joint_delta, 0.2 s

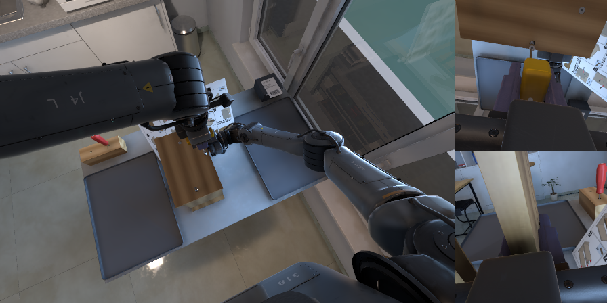R joints 43 19 -85 46 -8 63 37, 505 11 220, 2 100 1, 100 -2 0, 20. L joints 122 -2 -122 99 -53 27 -82, 432 -37 450, 0 0 -100, 100 -4 0, 26. Torso joints 658. Base. Camera 209 -21 963, 30 -13 -94, -40 -92 0

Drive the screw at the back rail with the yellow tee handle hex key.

R503501497503498498501480 L469517538493448478742474 B500500500
